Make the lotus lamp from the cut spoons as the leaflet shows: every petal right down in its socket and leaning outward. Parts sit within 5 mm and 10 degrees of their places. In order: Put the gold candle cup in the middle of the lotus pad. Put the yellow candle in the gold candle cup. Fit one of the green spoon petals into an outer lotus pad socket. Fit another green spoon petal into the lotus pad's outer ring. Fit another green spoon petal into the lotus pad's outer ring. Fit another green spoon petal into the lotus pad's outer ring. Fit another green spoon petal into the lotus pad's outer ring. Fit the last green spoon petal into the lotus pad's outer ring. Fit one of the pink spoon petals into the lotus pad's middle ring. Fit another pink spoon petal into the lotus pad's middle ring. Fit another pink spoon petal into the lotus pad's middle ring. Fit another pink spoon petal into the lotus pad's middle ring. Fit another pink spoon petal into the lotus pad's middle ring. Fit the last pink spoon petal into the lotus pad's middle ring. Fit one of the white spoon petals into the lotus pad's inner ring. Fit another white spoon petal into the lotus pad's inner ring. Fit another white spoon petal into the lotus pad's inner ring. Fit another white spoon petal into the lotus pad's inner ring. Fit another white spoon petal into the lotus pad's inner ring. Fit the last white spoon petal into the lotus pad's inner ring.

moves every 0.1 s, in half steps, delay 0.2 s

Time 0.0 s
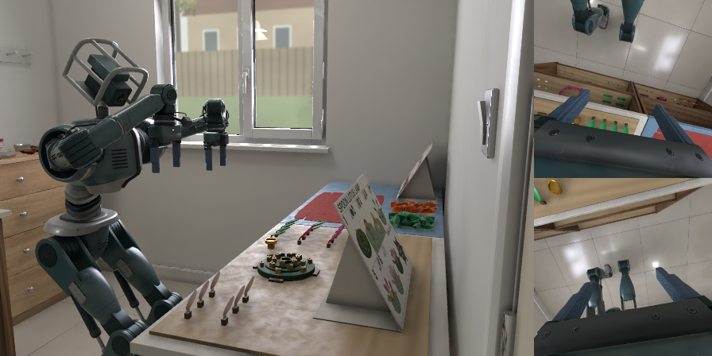C510 R425556596500600499468499405110e383534544 L453566678500600500531500595110e447526751

hold
B503498499
B511495495
B522489491
B533483486
B543478483
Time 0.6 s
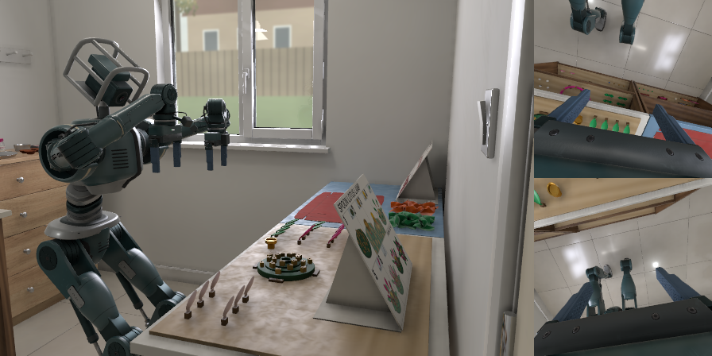C510 R426555593500600499467499406110e384534542 L455566675500600500532500595110e449526749

B550475479
B554472477
B557470476
B558470476
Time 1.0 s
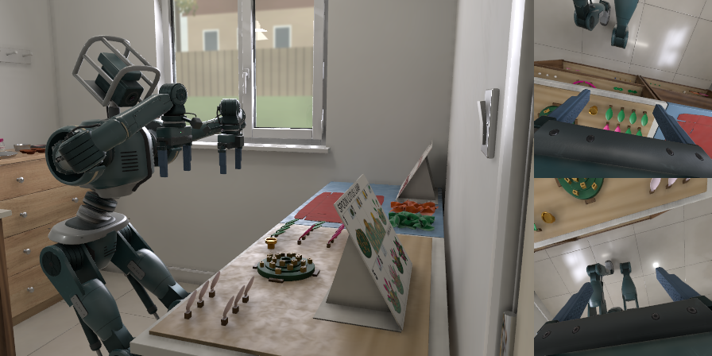C510 R437556573500600499462499407110e391534527 L470566654500600500537500593110e466526730

B556471476
B552473478
B547476481
B539480484
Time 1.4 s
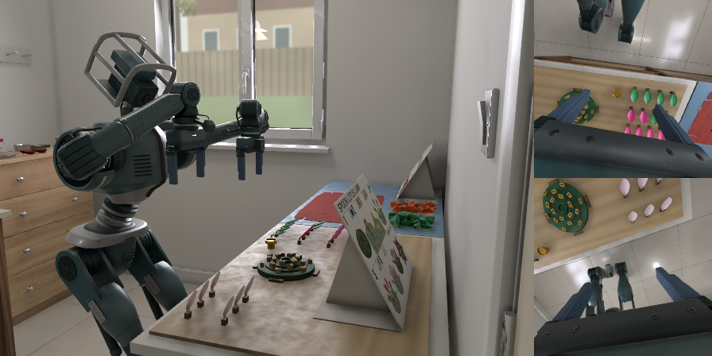C510 R449556547500600500455499410110e400534504 L488566625500600500543500590110e490526701

B530485487
B519490491
B508496496
hold
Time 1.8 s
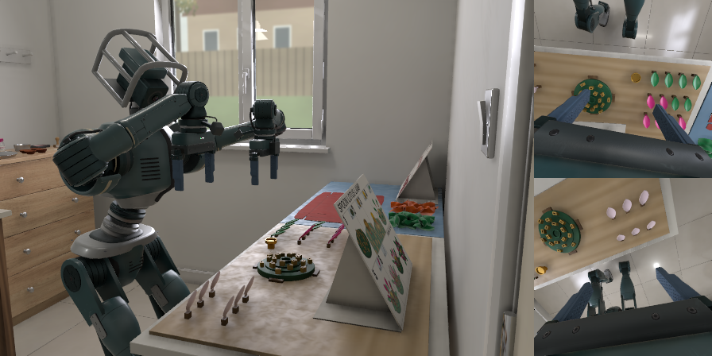C510 R456556530500600500451500413110e405534487 L499566606500600501547500588110e505526680

hold
L502486501500498500460 B501500500
L508474497497492501460
L528464495490470507460
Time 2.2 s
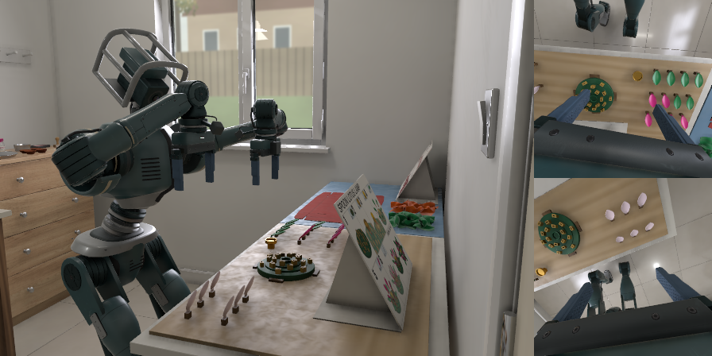C510 R456556529500600499451499413110e405534486 L499566605500600500548500588110e507526677

L552462497483446512460
L570468497478424519466
L579476494475412526500e492510532
L585482492475408530500e492508527
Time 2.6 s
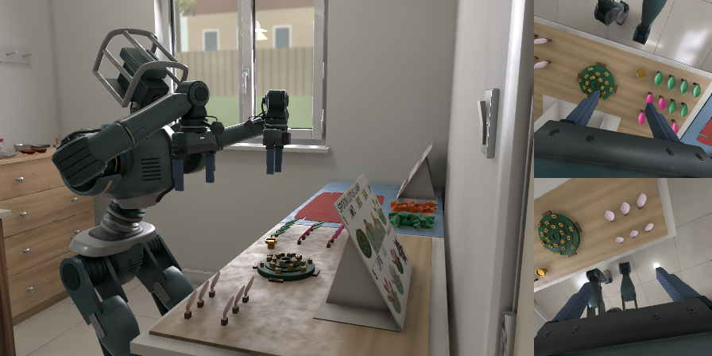C510 R456556529500600499451499413110e406534485 L507558604495599491520510597075e506525679

L585482492477406531500
L585484492478408534500
L585484492476408538500
L587486493477410540500
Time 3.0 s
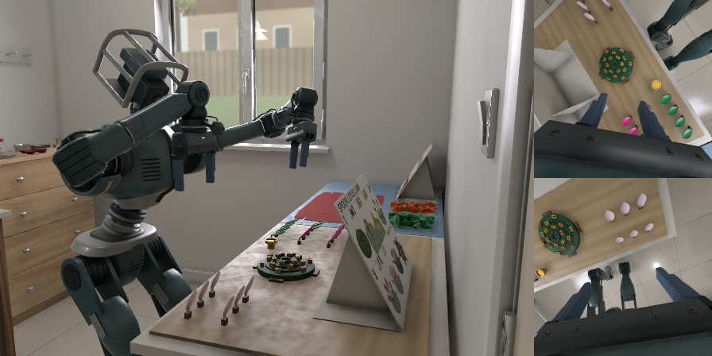C510 R456556529500600499451499413110e406534485 L525554602487593467450523584054e505527685

L587486493477412545500
L587484491478414547500
L588486494478414549500e505502494
L588486494476416553500e503500493
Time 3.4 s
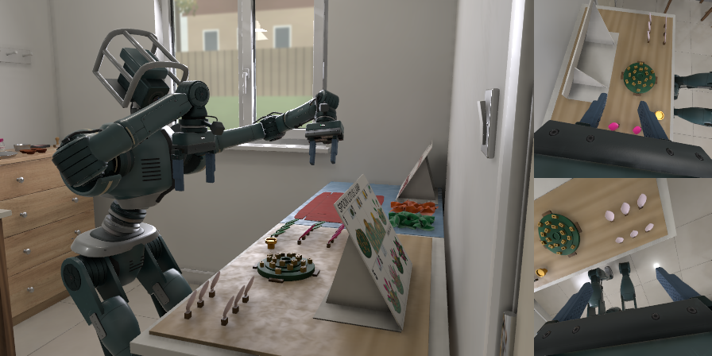C510 R456556529500600499451499413110e406534485 L544551600489582443405508530054e505531686

L588486496475418555500
L588486494474420556500
L590486495475424555500
L585488497480442544500
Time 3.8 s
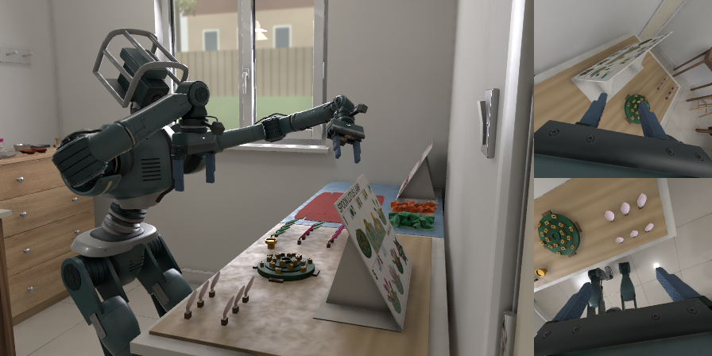C510 R456556529500600499451499413110e406534485 L563547599499567426410468472054e506531684

L575490499487462529500
L554494498493480515500
L534496498
L516498499
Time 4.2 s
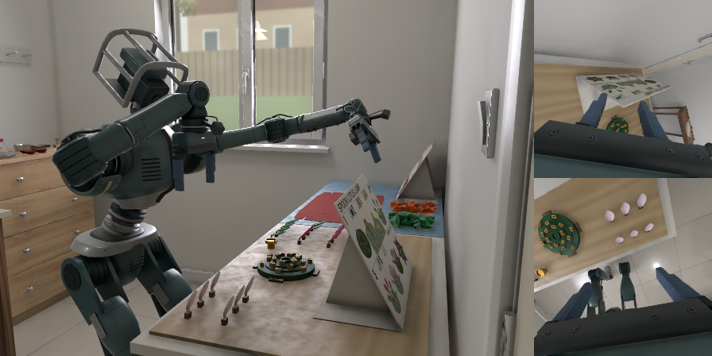C510 R457556529500600499451499413110e406534485 L580545599510559420439440448054e509532676

hold
hold
L500500500
hold
hold
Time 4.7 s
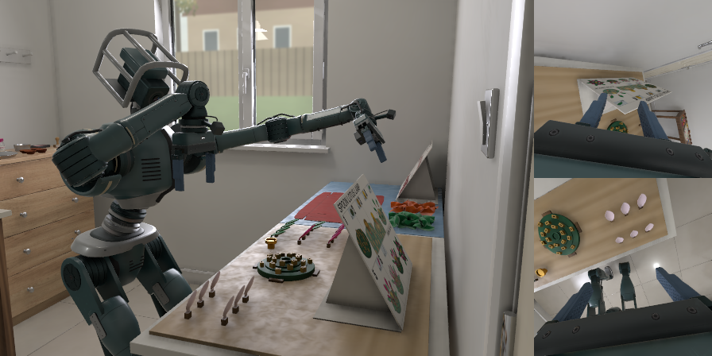C510 R456556529500600499451499413110e406534485 L583544599511558420440439448054e510531670

hold
L499500497
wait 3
L489504504
L475512506502500501500
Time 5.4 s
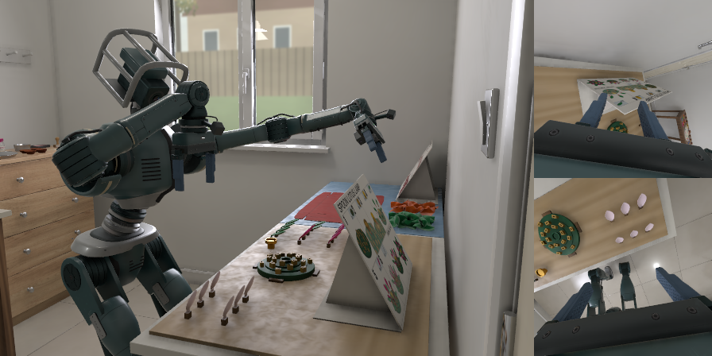C510 R456556529500600499451499413110e406534485 L583544598511558420440440448054e510531670

L453530512509498500500
L431548517516496499500
L413562522521492498500
L403570524525492498500
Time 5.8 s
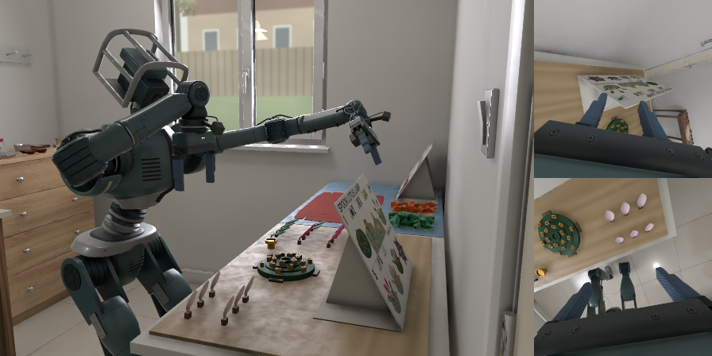C510 R457556529500600500451499413110e406534485 L578548599512561421440441446054e508532678

L399574524529492498500e461492570
L399574524529492498500e466492555
L399574524529492498500e471500544
L399576524531492499500e479506532
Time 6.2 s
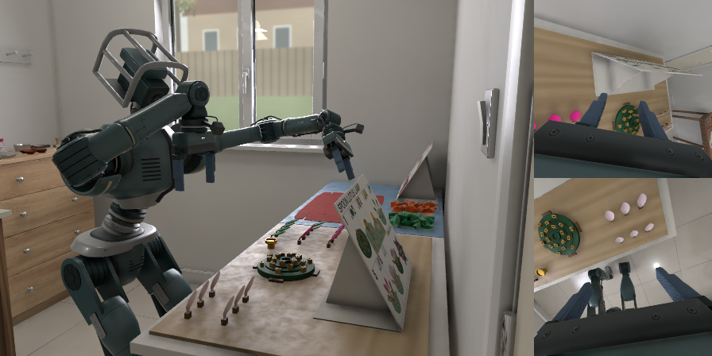C510 R457556529500600500451499413110e406534485 L558563605518574435444453432054e500533697

L399574524529492498500
L398574526529492498500
L400574527530492496500
L402574526530492496500
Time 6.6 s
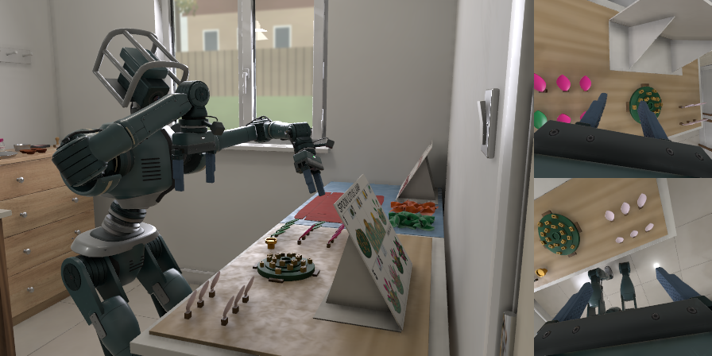C510 R456556529500600500451499413110e406534485 L536579610524585454448471420054e495534705

L405572525528492497500
L410568523525492498500e521500474
L424560518519494498500e522498471
L441548513512496499500
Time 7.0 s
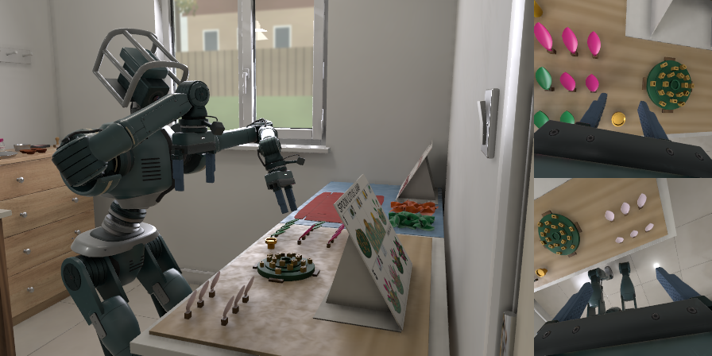C510 R456556529500600499451499413110e406534485 L515594616529592475452491413054e496536704

L461538509
L479526503
L491514500
hold
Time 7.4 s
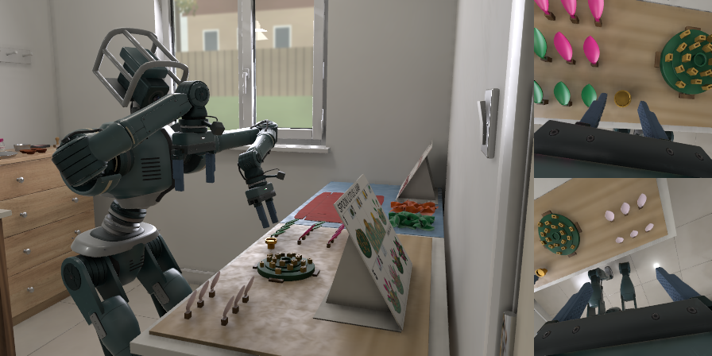C510 R456556529500600499451499413110e406533485 L502605619531594485455500411054e500537699

hold
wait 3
L502500501
hold
L502500501
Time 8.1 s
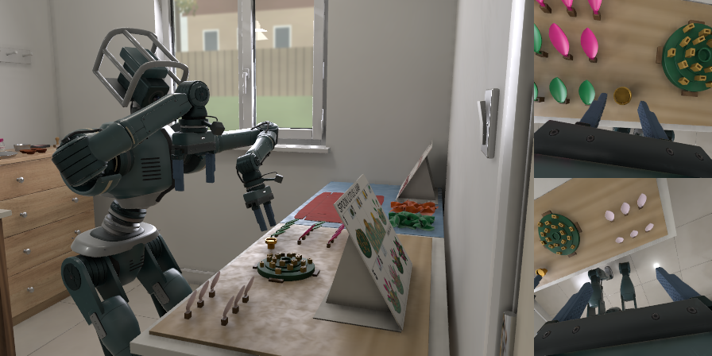C510 R456556529500600499451499413110e406534485 L501607619531594485455500411054e500537698

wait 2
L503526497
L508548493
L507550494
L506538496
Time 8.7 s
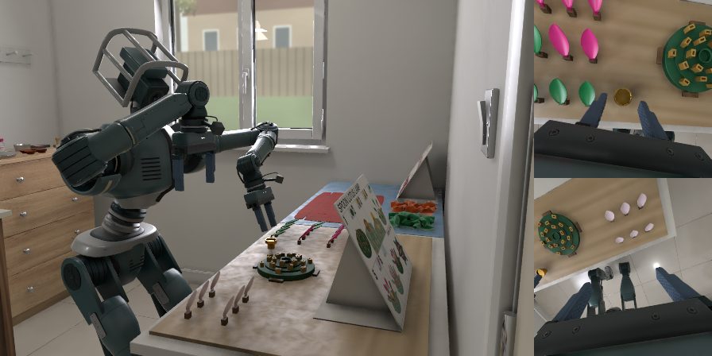C510 R456556529500600499451499413110e406533485 L502609619531594485455500411054e500538698

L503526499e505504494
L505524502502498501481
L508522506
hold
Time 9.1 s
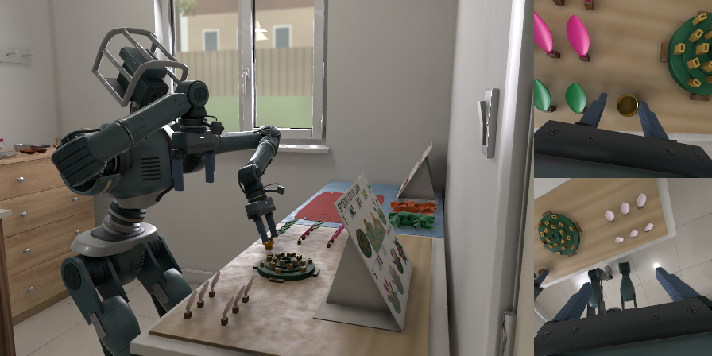C510 R456555529500600499451500413110e406533485 L502616617530594483455499411055e502541696

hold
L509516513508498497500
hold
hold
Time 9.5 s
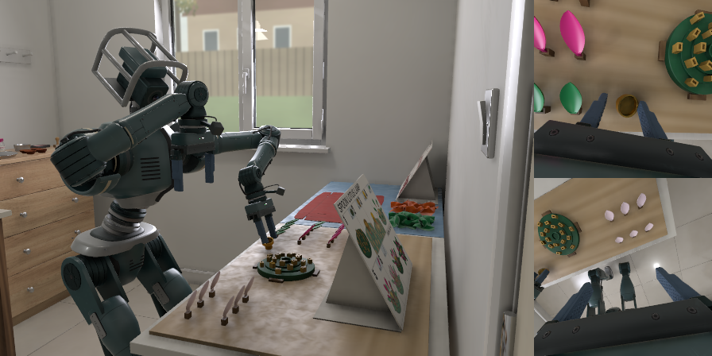C510 R456556528500600500451500413110e406533485 L502617616529594481454496411053e502541696

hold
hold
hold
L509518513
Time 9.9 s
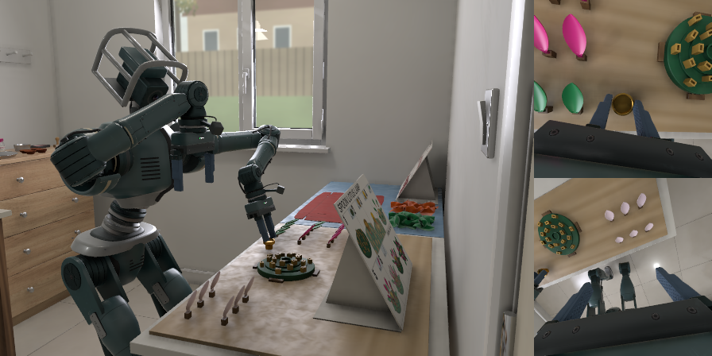C510 R456556529500600500451500413110e406533485 L502616616530594481454497411037e502541696

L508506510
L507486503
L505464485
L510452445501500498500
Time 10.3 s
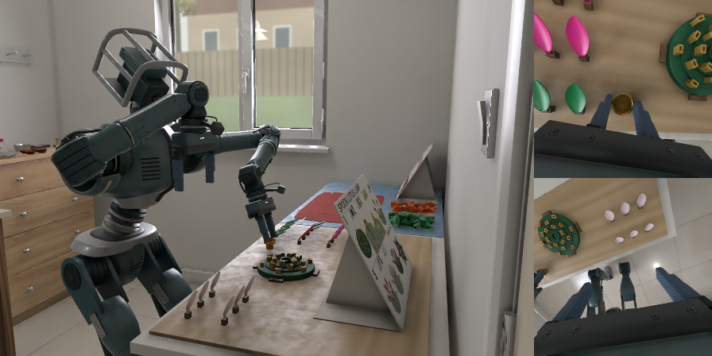C510 R456556529500600499451499413110e406534485 L503615617530594483455498411036e502541696

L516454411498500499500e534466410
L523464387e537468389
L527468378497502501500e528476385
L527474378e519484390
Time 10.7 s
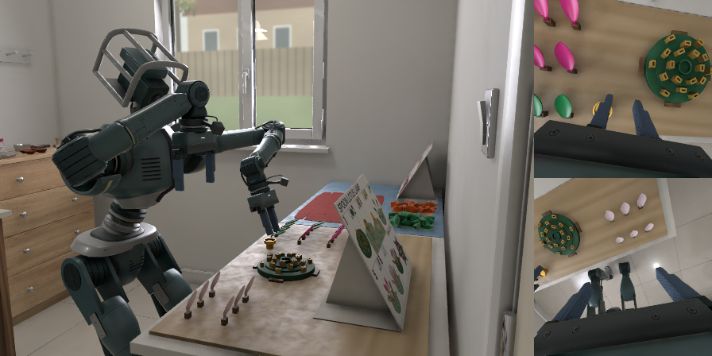C510 R457556529500600499451499413110e406534485 L506606604530594484455499411036e506536685

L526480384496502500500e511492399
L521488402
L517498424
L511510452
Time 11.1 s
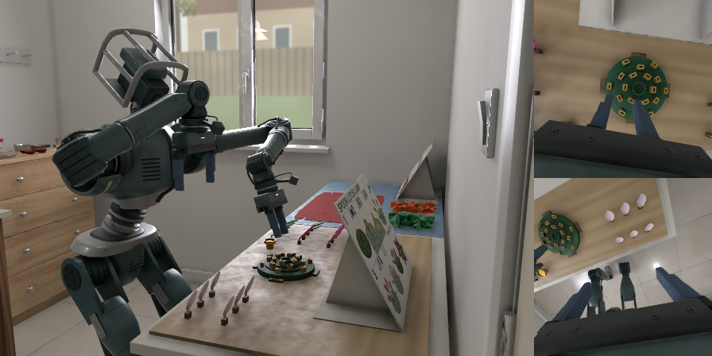C510 R457555529500600499451499413110e406534485 L511601578530594482454497411036e511532661

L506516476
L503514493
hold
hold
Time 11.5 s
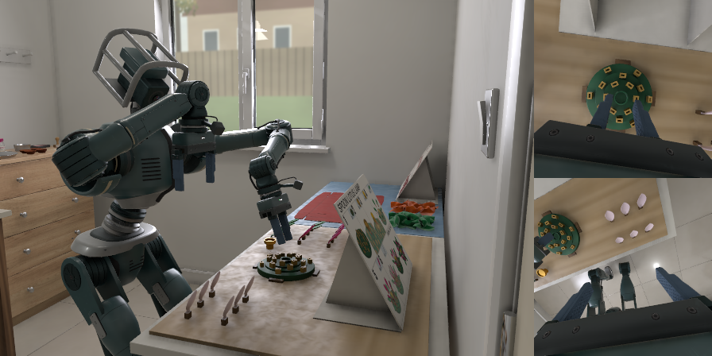C510 R456556529500600499451499413110e406534485 L513603569529594482454497411036e511533651

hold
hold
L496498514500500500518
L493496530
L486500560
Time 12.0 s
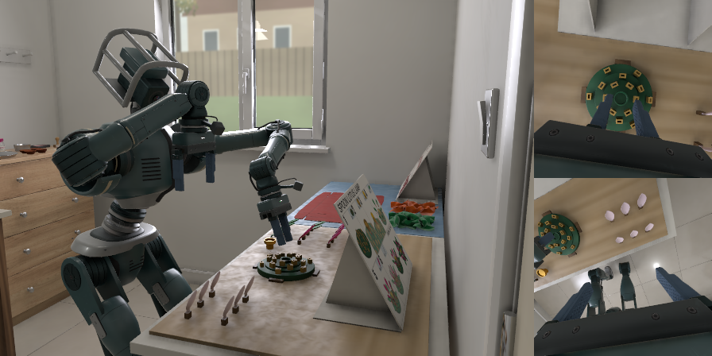C510 R456556529500600499451499413110e406534485 L513603570530594481454497411036e511534651

L478506587
L473510607503498499500e493496592
L470512618504498500500e485498601
L469514620504498500500e477506604
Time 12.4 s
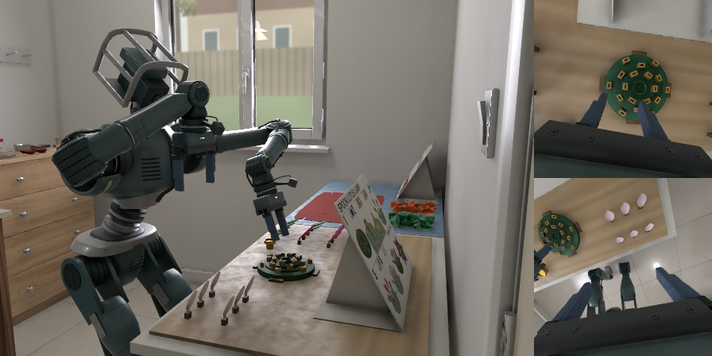C510 R457556529500600500451499413110e406534485 L510604584530594481454497411054e511533662

L470516614e469512602
L476514597504500500500
L482514578
L490516550
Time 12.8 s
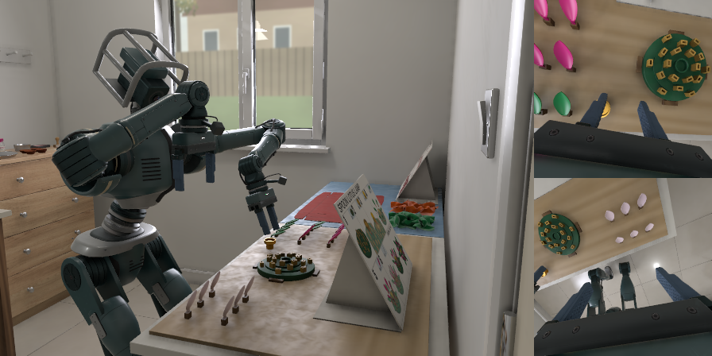C510 R457556529500600500451499413110e406534485 L503607609531594483455499411054e506534685

L494518528
L498512510
hold
hold
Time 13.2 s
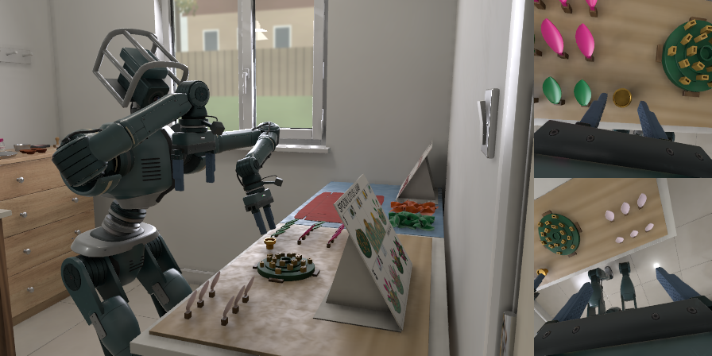C510 R456556529500600500451499413110e406534485 L501610618531594485455500411054e501538697

hold
L503514497
L506528496
L506536496
L506532496
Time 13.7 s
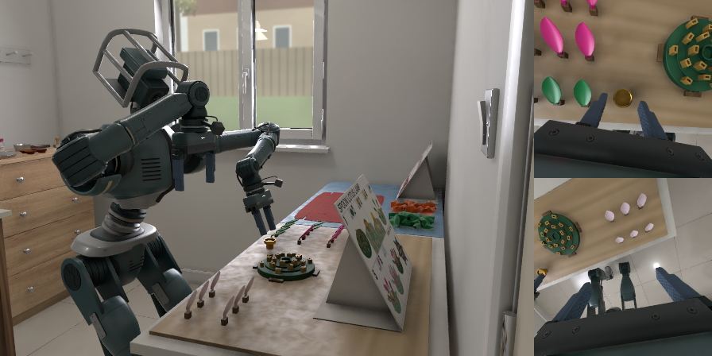C510 R456556529500600499451499413110e406534485 L501611618531594485455500411054e501538696

L503524497
L503516499
L500508500
hold
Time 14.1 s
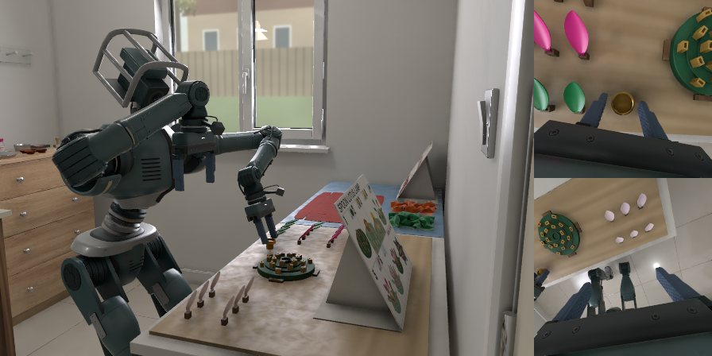C510 R456556529500600499451499413110e406534485 L502618617530594485455500411054e503541694

hold
L500500500500500500482
hold
hold
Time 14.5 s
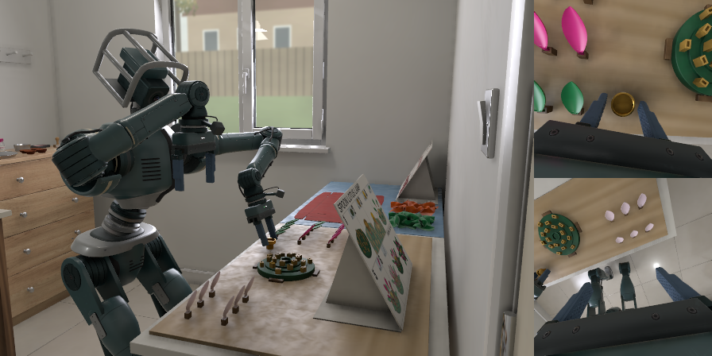C510 R456556529500600499451499413110e406534485 L502619617531594485455500411054e503542694

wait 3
L500500500500500500494
hold
hold
L500494500
L501484498
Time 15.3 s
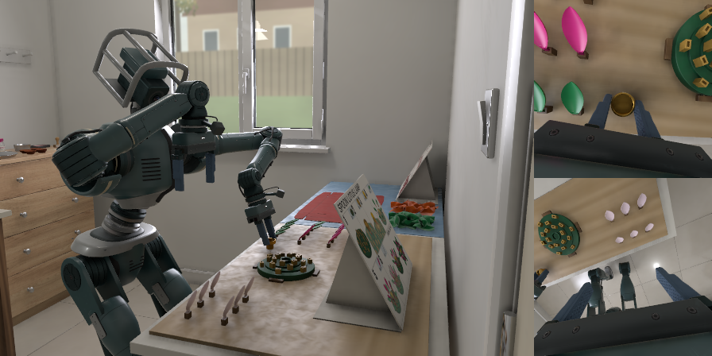C510 R456556529500600499451499413110e406534485 L502619617531594485455500411039e503542694

L500468491
L502458477e508474482
L511458441e525466441
L520464408e535468404
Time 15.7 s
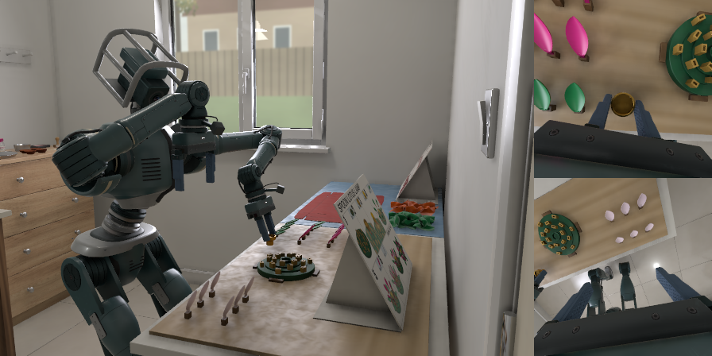C510 R456556529500600499451499413110e406534485 L502614616531594485455500411039e503540694

L525470386e534476386
L529474379e525484382
L529480379e517490391
L528484385e507494398
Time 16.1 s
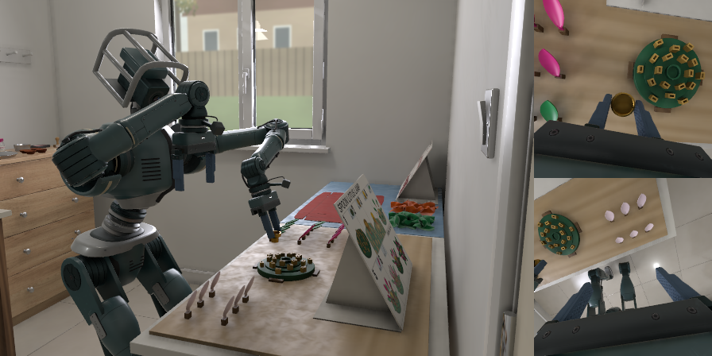C510 R457556529500600499451499413110e406534485 L507607596531594486455501411039e509534676

L523492405
L519500425
L512512455
L505518478
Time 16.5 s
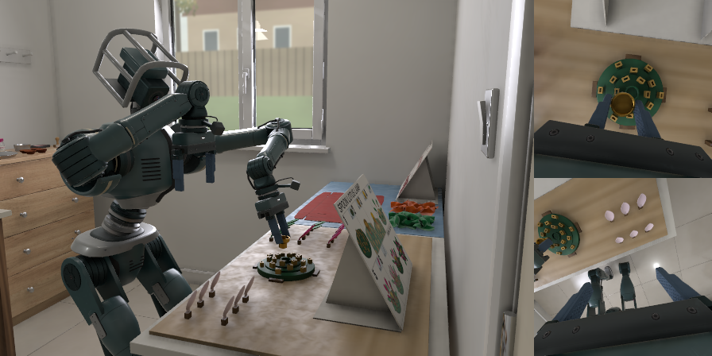C510 R456556529500600499451499413110e406534485 L512604574530594486455501411039e511533654

L502514495
hold
hold
hold
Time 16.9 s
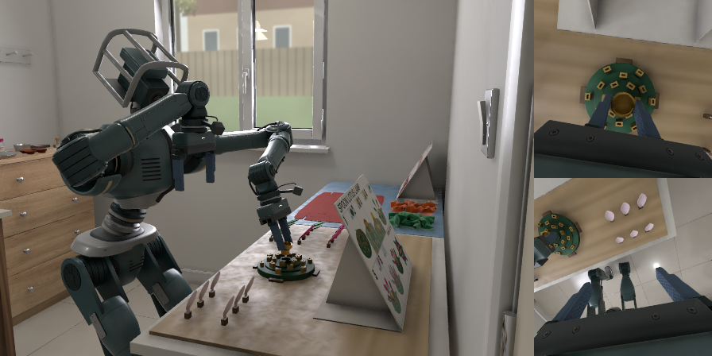C510 R457556529500600499451499413110e406534485 L513607569531594485455501411039e511535648

hold
L503510499
L504520500
L503520499
L503512499
L500510500
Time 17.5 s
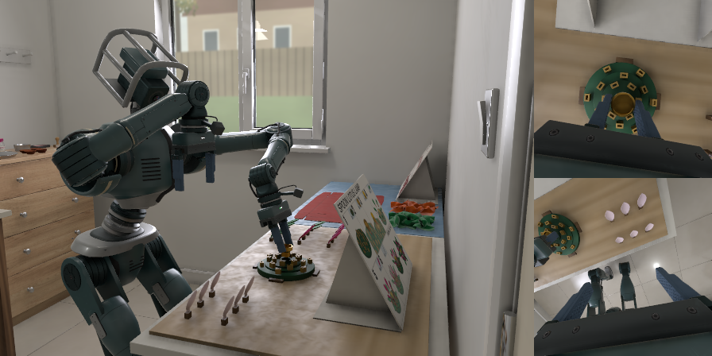C510 R456556529500600499451499413110e406534485 L514609569531594485455500411039e511536647

L500510500
L500508500
L500506500
L500504500
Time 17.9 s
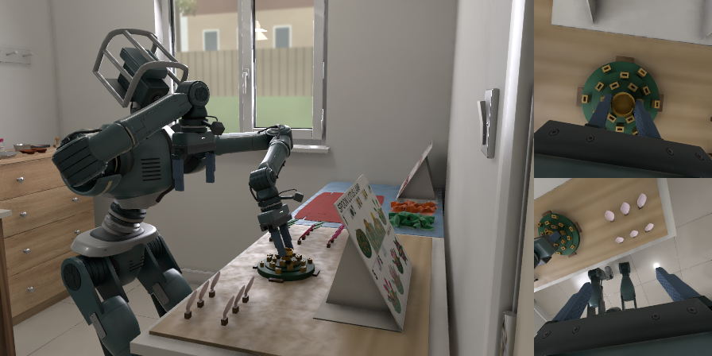C510 R456556529500600499451499413110e406534485 L514611569531594485455500411039e511538647

hold
hold
L500500500500500500514
L500500500500500500511
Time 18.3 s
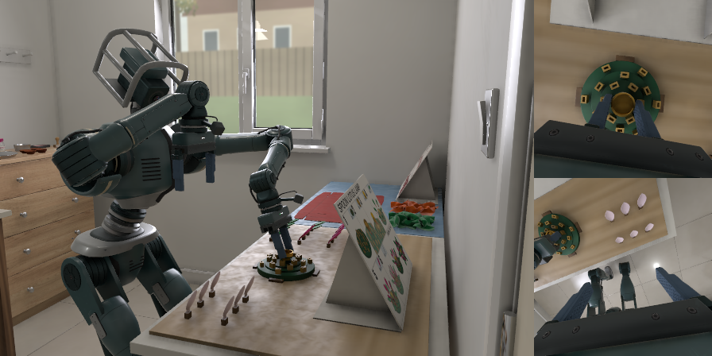C510 R456556529500600499451499413110e406534485 L514612569531594485455500411039e511538647

hold
hold
L500498500
L500490500
L501480503
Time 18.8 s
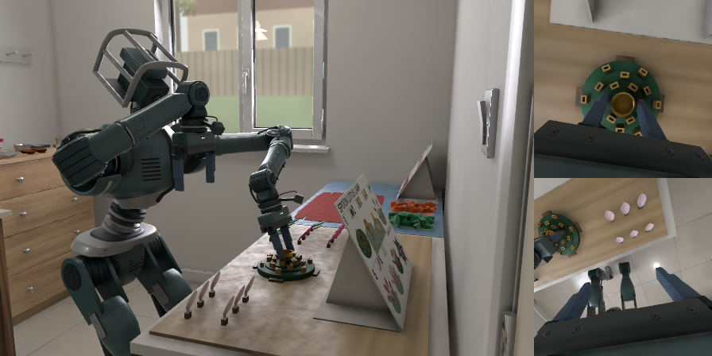C510 R456556529500600499451499413110e406534485 L514612569531594485455500411050e511538647

L508470510
L521466523500498500500
L542472548500496500500
L564482573500494500497e500484577
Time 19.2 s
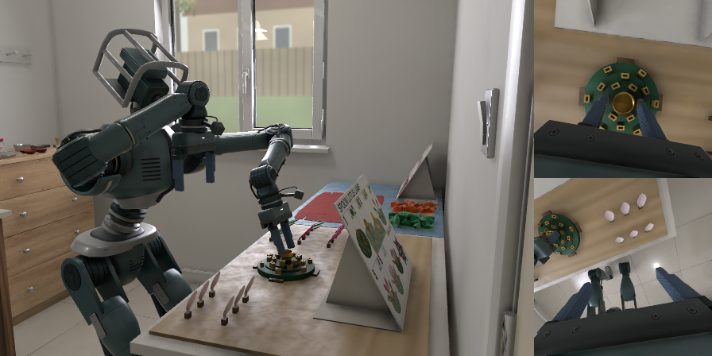C510 R456556529500600499451499413110e406534485 L514609569531594485455500411050e511536649

L578490588500492500507
L585494594500490500500
L585498598502490501500
L587500599502490501500
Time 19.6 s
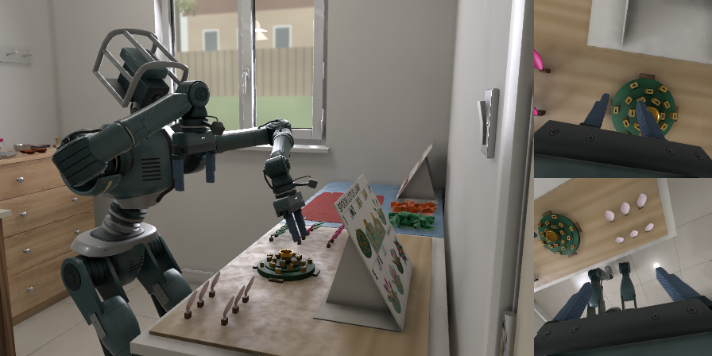C510 R457556529500600500451499413110e406534485 L527604584531594486459500409047e511533664

L585500598500490500500
L585500598501492498500e481504562
L585500598501492498500e481500551
L586502596500490500500
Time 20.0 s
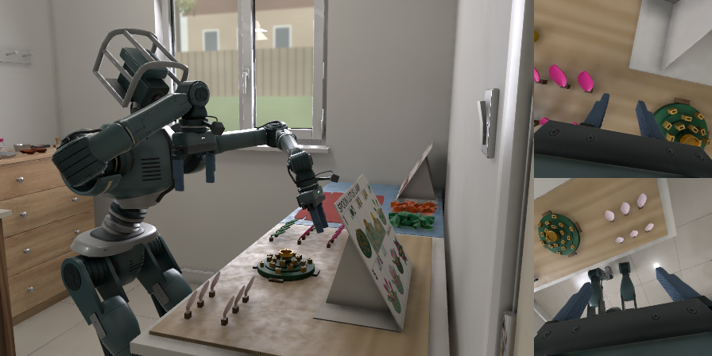C510 R456556529500600500451499413110e406534485 L545604604531594488466500406047e508536681

L586504596500490500500
L585504598501490498500
L582504595501490498500
L578506590500492500500
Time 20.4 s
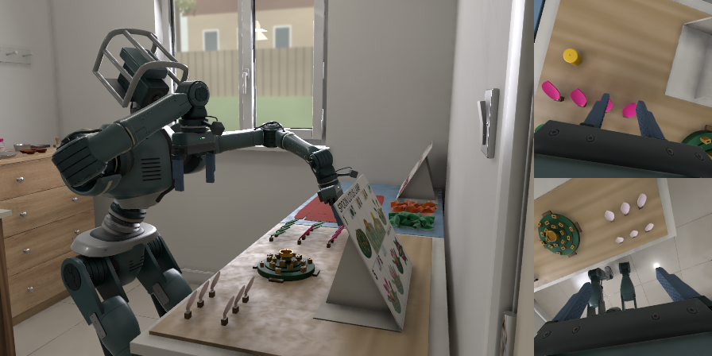C510 R456556529500600500451499413110e406534485 L564604625532594490472500404047e504537691

L568510577500494500500
L554512560
L535516534501498498500
L519518515
